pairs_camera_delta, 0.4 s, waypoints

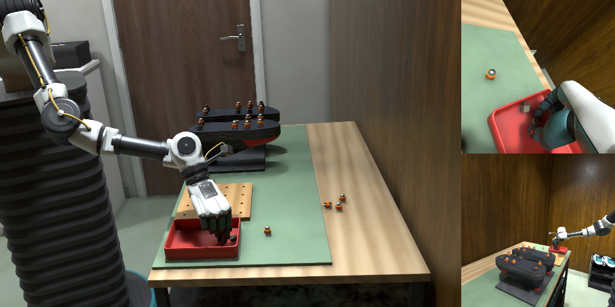R -23 195 1116, 9 92 38, 52 29 -81, 5, tips 15 33 124, 16 60 125, 7 45 63, -10 43 56, -22 42 51. Base. Camera 1439, -9 -92 -38

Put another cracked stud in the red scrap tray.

position x=+0 y=+2 z=+3 grip=-5 thumb thumb_x=+1 thumb_y=+3 thumb_z=-1 index index_x=+1 index_y=-4 index_z=-1 middle middle_x=+0 middle_y=+0 middle_z=+0 ring ring_x=+0 ring_y=+0 ring_z=+0 little little_x=+1 little_y=-1 little_z=+1 | base forward=+0 left=+0 turn_left=+0.0
